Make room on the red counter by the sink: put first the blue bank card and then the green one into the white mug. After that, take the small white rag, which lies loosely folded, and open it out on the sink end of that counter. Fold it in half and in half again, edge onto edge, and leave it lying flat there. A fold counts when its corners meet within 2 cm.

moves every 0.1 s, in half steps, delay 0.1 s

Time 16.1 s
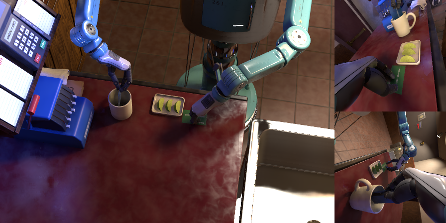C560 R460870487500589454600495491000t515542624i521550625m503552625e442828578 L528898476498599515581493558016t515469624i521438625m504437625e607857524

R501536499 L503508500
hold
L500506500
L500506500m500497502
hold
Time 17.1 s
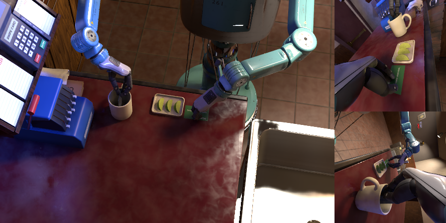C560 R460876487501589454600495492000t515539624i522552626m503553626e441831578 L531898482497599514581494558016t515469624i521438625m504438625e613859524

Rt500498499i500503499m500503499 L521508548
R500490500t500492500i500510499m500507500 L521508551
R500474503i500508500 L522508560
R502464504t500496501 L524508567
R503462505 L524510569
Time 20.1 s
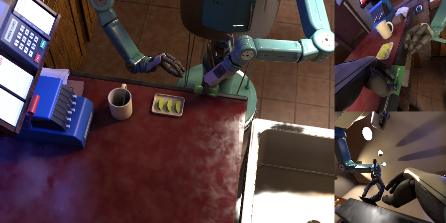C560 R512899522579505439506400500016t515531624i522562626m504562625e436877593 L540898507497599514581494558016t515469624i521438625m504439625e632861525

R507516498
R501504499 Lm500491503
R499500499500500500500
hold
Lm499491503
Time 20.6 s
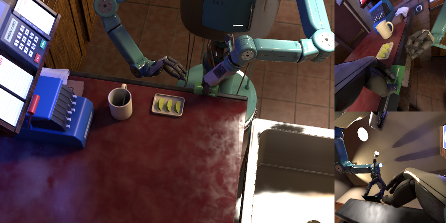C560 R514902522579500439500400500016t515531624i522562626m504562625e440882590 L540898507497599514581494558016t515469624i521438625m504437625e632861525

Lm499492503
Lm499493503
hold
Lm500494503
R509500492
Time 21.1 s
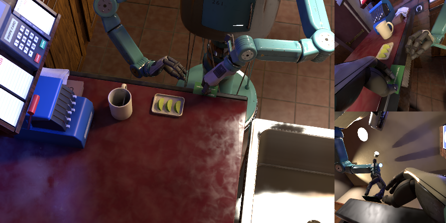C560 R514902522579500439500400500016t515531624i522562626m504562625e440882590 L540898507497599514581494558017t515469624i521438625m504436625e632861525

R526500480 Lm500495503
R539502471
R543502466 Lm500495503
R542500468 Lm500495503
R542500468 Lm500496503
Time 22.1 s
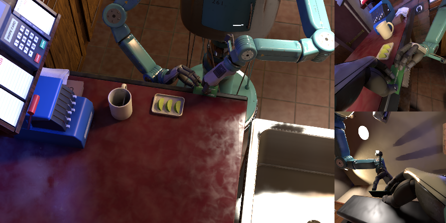C560 R527902512579500439500400500016t515531624i522562626m504562625e449887580 L540898507497599514581494558017t515469624i521438625m504437626e632861525

hold
Rt500505500i500493499m500495500
Rt500505500i500493499m500495500 Lm500497501
Rt500504500i500494500m500495500
Rt500504500m500495500
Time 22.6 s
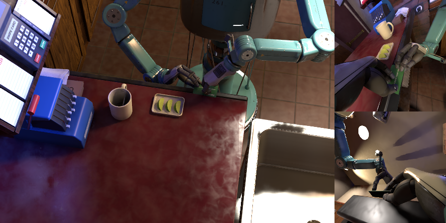C560 R527902512579500439500400500002t515537624i522554625m504556625e449887581 L540898507497599514581494558017t515469624i521438625m504437626e632861525

Rt500505500i499500500m500495500
Rt500506498i499494498m500498499
Rt502519492i498485493m500494496
Rt504531484i498478489m501490494 Lm500498501
Rt505534481i497477487m501489493
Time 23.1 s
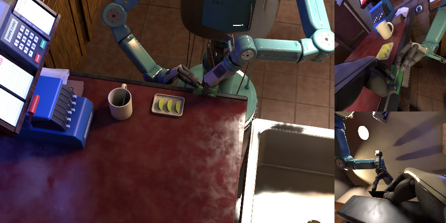C560 R527902512579500439500400500000t515540624i521550625m504552625e448886581 L540898507497599514581494558017t515469624i521438625m504437625e632861525

Rt505534481i497476487m501489494
Lm500499502
Rt504533482
hold
hold
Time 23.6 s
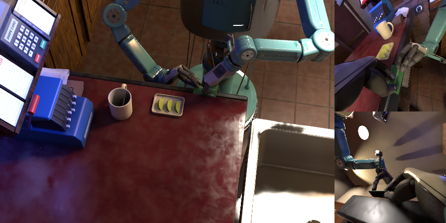C560 R527902512579500439500400500000t516542624i522551626m505552625e449887581 L540898507497599514581494558016t515469624i521438625m504437626e632861525

hold
Lm500499501
hold
hold
R495498503 L507484498
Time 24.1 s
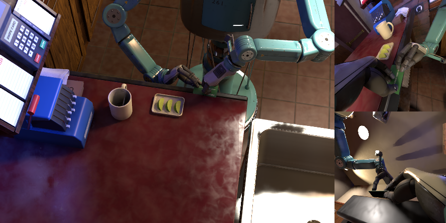C560 R527902512579500439500400500000t515542624i522551626m505552625e449887581 L540898507497599514581494558016t515469624i521438625m504437626e632861525

R486490506500500503500 L511458494504498501500
R469470508501500511500 L515444486505490512500m500500499
R456452507503498521500 L519448482506480524500m500501499e544490507
R452444503504498525500 L524452479505476528500e552498511
R453442501504498525500 L526454477506474529500t500503500i500497500m500498499
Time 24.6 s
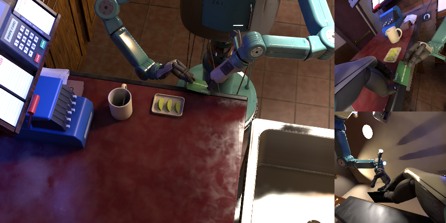C560 R520896514579509439510401499000t515542624i522550626m505552625e442880585 L543887504485597517576501565017t515469624i521438625m504437626e637858525

R453446499503500527500 L523464480506474529500t500507500i500493500m500494500
R454448494505500528500 L522472482506474529500m500494500
R460452491505498531500 L519478485506476529500
R461454490505496531500 L519482485506476529500
R461456487505498531500 L518486486506476529500
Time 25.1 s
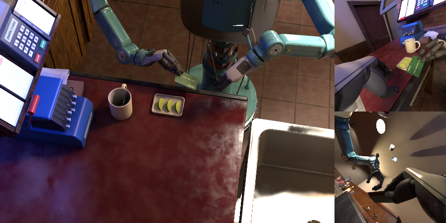C560 R509883512574532441536407495000t515542624i522550626m505552625e432863594 L547878499457589515557515581029t515475624i521431625m504431626e649862529

R461456484503498532500 L518488486506474529500
R461456484505498534500 L518488486506474529500
R461456484506500532500 L519488485506476529500
R461456484505500531500 L519488485505476528500
R461458484505498531500e500448503 L518488486505474528500
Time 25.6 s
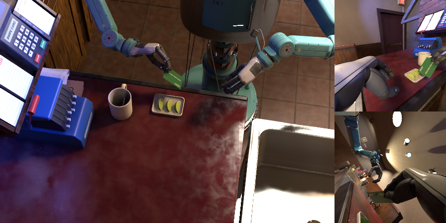C560 R498872509562554443561421492000t515542624i522550626m505552625e429850600 L551874495432573507533522592030t515476624i521431625m504431626e657869535

R462458482505498534500 L515488486506474529500
R465460482505500534500 L515490486506476529500
R465464482506500532500 L516492488506476529500
R462466482506500532500 L513490488506474529500
R460470478505498534500 L512490489506474529500
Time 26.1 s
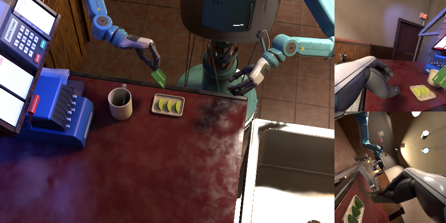C560 R487863504544572447581442489000t515542624i522550626m505552625e430837599 L555871491416553493505522597030t515476624i521431625m504431626e661877541

R457472476505498534500 L511492491506474529500
R453474472505500531500 L511492488506474529500e485546516
R447476466505500531500 L509492490506476529500
R444482464505500531500 L506492490505476528500
R445486462505500531500 L505494491505474528500
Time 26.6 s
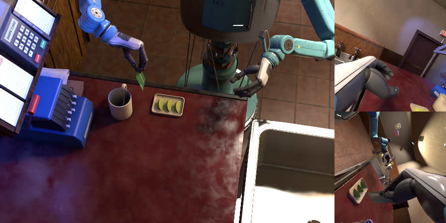C560 R474857497522584451594468489000t515542624i522550626m505552625e435827592 L557867487408531475478514597030t515476624i521431625m504431626e657889546

R445492462505500531500 L504496493506474529500
R447496461505498531500 L502496494506476529500
R455498466503498527500 L502496494504480525500
R466496475503500521500 L501496496503484518500
R481498488 L501498499502490510500
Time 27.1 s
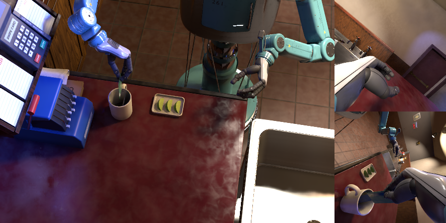C560 R460855488501589454599493489000t515542624i522550626m505552625e444821580 L559865485410510457457502590030t515476624i521431625m504431626e646902551

hold
hold
hold
R500526497
R499554499
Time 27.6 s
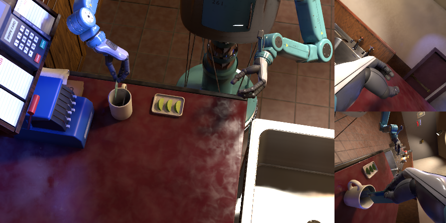C560 R459855487498589454599496489000t515542624i522550626m505552625e446820578 L559865485411508454454500589030t515476624i521431625m504431626e643904552

R500568500
R500566500
R501564501
R500562500t504526488i497482492m500491496e486534504
R500540500t501509497i499494498m500497499e489530501
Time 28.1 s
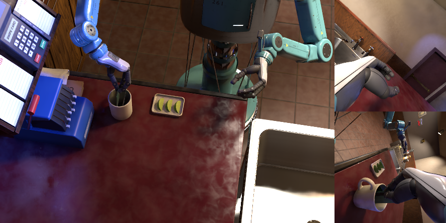C560 R459872487498589454599496489000t515542624i522550626m505552625e442826579 L559865485411508454454500589030t515476624i521431625m504431626e643904552

Rt500499500i500501500m500501500e496512499
Rt500499500i500501500
Rt500499500i500502500m500502500
Rt500498500i500502500m500502500
Rt500495500i500507500m500506500
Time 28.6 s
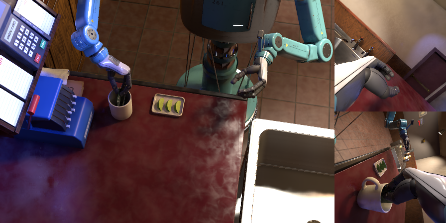C560 R459875487498589454599496489000t515539624i522553626m504554625e441830579 L559865485411508454454500589030t515476624i521431625m504431626e643904552

R500500500t500492500i499510500m500507500
Rt500494500i499507499
Rt500497500
hold
hold
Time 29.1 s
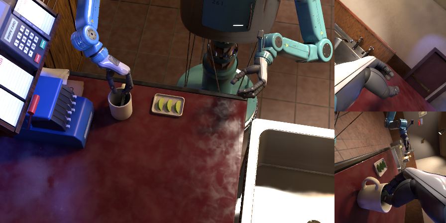C560 R459875487498589454599496489014t515532624i521561625m504561625e441830579 L559865485411508454454500589030t515476624i521431625m504431626e643904552

hold
hold
hold
hold
R500498500
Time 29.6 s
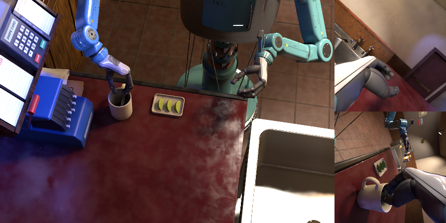C560 R459875487498589454599496489014t515532624i521561625m504561625e441830579 L559865485411508454454500589030t515476624i521431625m504431626e643904552

hold
hold
hold
hold
hold
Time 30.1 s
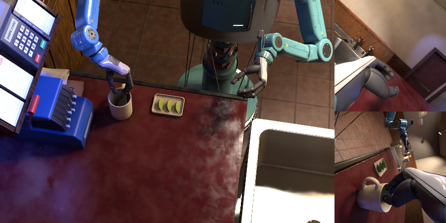C560 R459875487498589454599496489014t515532624i521561625m504561625e441830579 L559865485411508454454500589030t515476624i521431625m504431626e643904552

hold
R502474504
R502452507500502500500t500497500i500503500m500503500
R503452511494510492500t500492500i500508500m500508500
R503472511491518484500
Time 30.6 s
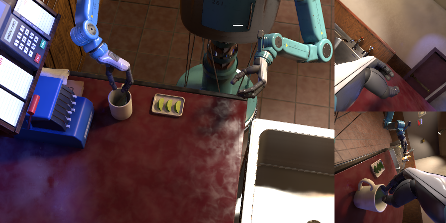C560 R459869488498589454599496487017t515531624i521562625m504563625e441828580 L559865485411508455454500589030t515476624i521431625m504431626e643904552

R502486510489524477500
R502490507486526474500
R505492507486528474500
R505494510486528474500
R505494510486526474500
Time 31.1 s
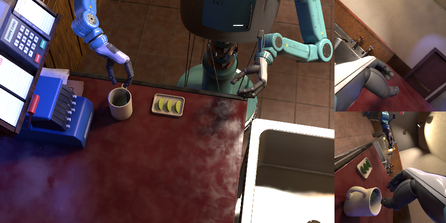C560 R460865490504583444591473467030t515524624i521569625m504569626e434830592 L559865485411508455454500589030t515476624i521431625m504431626e643904552

R505494510484526475500
R505494510484526475500
R506494511486526474500
R505496510486526474500
R505496510484528475500
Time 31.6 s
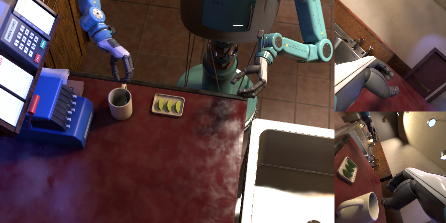C560 R462863492507573432572449453030t515524624i521569625m504569626e429837604 L559865485411508455454500589030t515476624i521431625m504431626e643904552

R503496508486528477500
R503494508487526475500
R503496508486526474500
R501500508486526474500
R501498508484528475500
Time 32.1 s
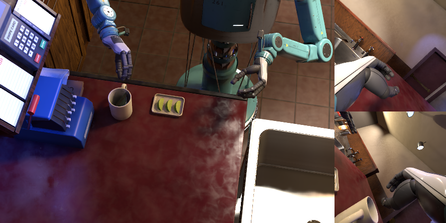C560 R462862494504562422545429446030t515524624i521569625m504569626e427841611 L559865485411508455454500589030t515476624i521431625m504431626e643904552

R501498508486528477500
R499498507484526475500
R495500506487526475500
R486500509496530478500
R477500511507532480500
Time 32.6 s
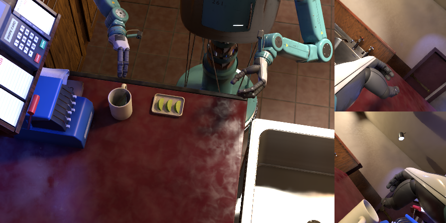C560 R461861496497552415514416448030t515524624i521569625m504569626e427845613 L559865485411508454454500589030t515476624i521431625m504431626e643904552

R462506512513532482500
R453510511516532482500
R445512510516532482500
R444512509515532484500
R442514508513532482500
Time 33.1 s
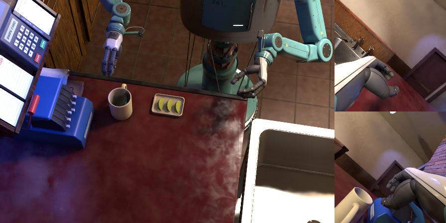C560 R449864499483564425484423438030t515524624i521569625m504569626e427845614 L559865485411508454454500589030t515476624i521431625m504431626e643904552

R442514508514532481500
R444514506514532481500
R446514503515532484500
R451514502513532482500
R453514501512534481500
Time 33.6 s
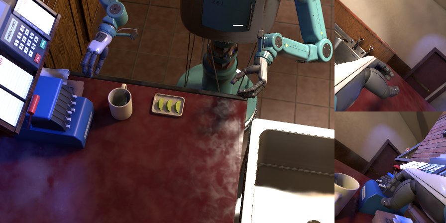C560 R435868501475576440454436438030t515524624i521569625m504569626e427843613 L559865485411508454454500589030t515476624i521431625m504431626e643904552

R457512500509534481500
R459512498507534483500
R462512498507534483500
R462514498507534483500
R461514495507534483500
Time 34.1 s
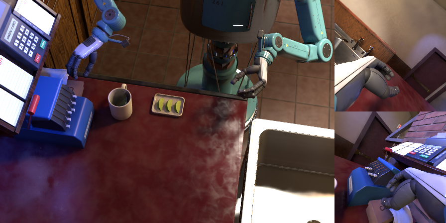C560 R423872502473585454427451452030t515524624i521569625m504569626e428840605 L559865485411508454454500589030t515476624i521431625m504431626e643904552

R461514495506534481500
R461512495506534481500
R461512495507534483500
R461514492507534483500
R461514492507534483500e520486453
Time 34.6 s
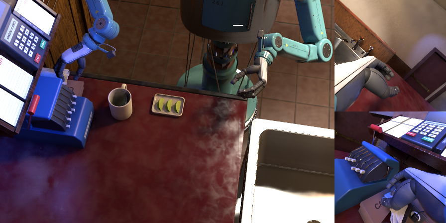C560 R413875501476591467409467475030t515524624i521569625m504569626e431837596 L559865485411508454454500589030t515476624i521431625m504431626e643904552

R461514495507534483500e521486455
R461512495506534481500
R469512496506528484500
R476508497505522488500
R487504499502512494500
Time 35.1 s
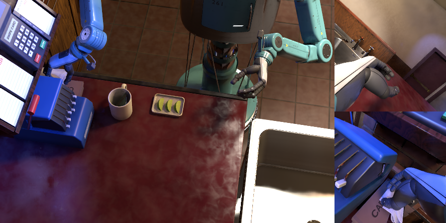C560 R404879500483596479401483501030t515524624i521569625m504569626e436835584 L559865485411508454454500589030t515476624i521431625m504431626e643905552

hold
R499500499
hold
hold
R493516499
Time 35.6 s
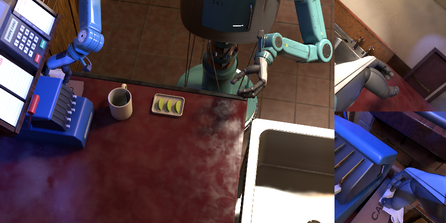C560 R403880500484597480401485504030t515524624i521569625m504569626e438835582 L559865485411508454454500589030t515476624i521431625m504431626e643905552

R486532498
R486538498
R493530499
R500516500
hold
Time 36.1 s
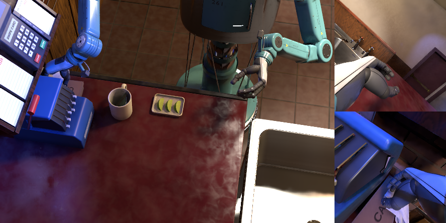C560 R401886499484597480401485504030t515524624i521569625m504569625e437838581 L559865485411508454454500589030t515476624i521431625m504431626e643905552

hold
hold
Rt500505500i500496500m500495500
hold
Rt500505500m500495500
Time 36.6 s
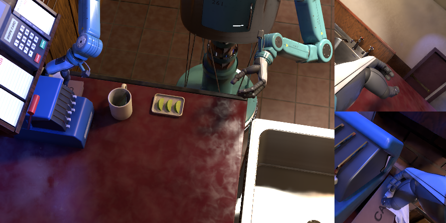C560 R401886499484597480401484504027t515526624i521568625m504568625e437838581 L559865485411508454454500589030t515476624i521431625m504431626e643905552

Rt500504500i500496500m500494500
Rt500504500i500496500
Rm500494499
R500504500t500504500i500496500m500494499
Rt500504500i500496500m500494499
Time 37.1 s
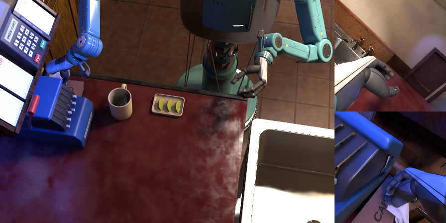C560 R401886499484597480401484504015t515532624i521562625m504563626e437838581 L559865485411508454454500589030t515476624i521431625m504431626e643905552

Rt500504500i500496500m500495500
Rt500504500i500496500m500495500
Rt500504500i500496500m500495500
Rt500504500i500496500m500500499
Rt499504500i500495500
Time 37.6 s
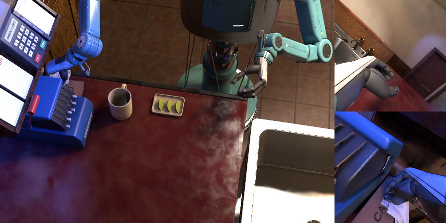C560 R401886500484597480401484504004t516538624i521556625m504558626e437838581 L559865485411508454454500589030t515476624i521431625m504431626e643905552

R501504499t499504500i500495500
Rt500505500i500495500
Rt500506500i500494499m500501501
Ri500494499
Rt500505500i500496499
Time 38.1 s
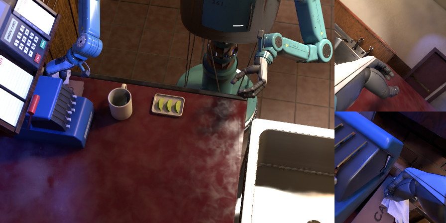C560 R401886499484597480401484504000t514542625i521551626m504560625e437838581 L559865485411508454454500589030t515476624i521431625m504431626e643905552

Rt502514494i499490496m500496499
Rt504530487i497481491m500490497
Rt506538480i496474486m500486495
hold
Ri496478487
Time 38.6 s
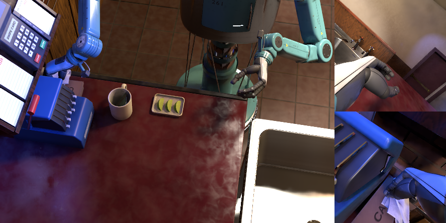C560 R401886499484597480401484504000t512548624i521545624m503559625e437838581 L559865485411508454454500589030t515476624i521431625m504431626e643905552

hold
hold
Ri497481489
hold
hold
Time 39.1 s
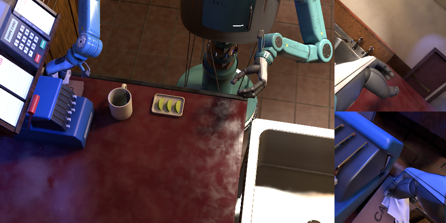C560 R401886499484597480401484504000t511548624i521544623m503559625e437838581 L559865485411508454454500589030t515476624i521431625m504431626e643905552

hold
hold
hold
hold
hold
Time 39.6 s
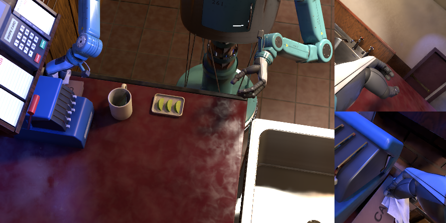C560 R401886499484597480401484504000t511548624i521544623m503559625e437838581 L559865485411508454454500589030t515476624i521431625m504431626e643905552

hold
hold
hold
hold
hold
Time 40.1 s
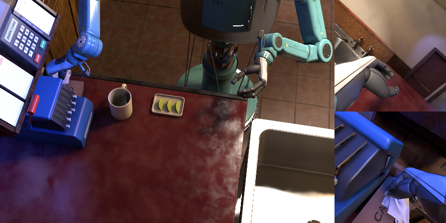C560 R401886499484597480401484504000t511548624i521544623m503559625e437838581 L559865485411508454454500589030t515476624i521431625m504431626e643905552

R506486500
R514468499
R524454497500498503500
R530450500500496506500e503474505
R534448504499494507500
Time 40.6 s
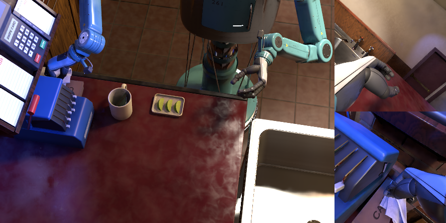C560 R404880499483596480401483503000t511548624i521544623m503558625e437836582 L559865485411508454454500589030t515476624i521431625m504431626e643905552

R534450506499492507500
R523468504
hold
R501500499
hold
